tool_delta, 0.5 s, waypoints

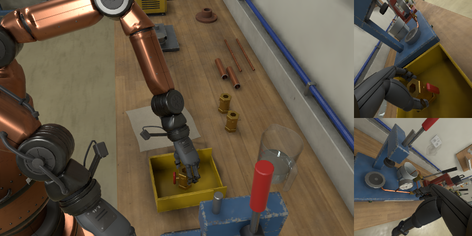R -96 550 259, 0 100 0, 80 0 -59, 81, tips 13 -10 103, 18 89 104, 3 90 105, -11 90 102. L 29 764 574, 0 100 0, -58 0 81, 51, tips 13 -8 105, 20 -71 106, 6 -71 106, -8 -33 55. Camera 827, 1 69 73, 100 -1 0

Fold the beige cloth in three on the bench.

R500500500 L502526433500501508483t500489500i500511500m500512500r500500500
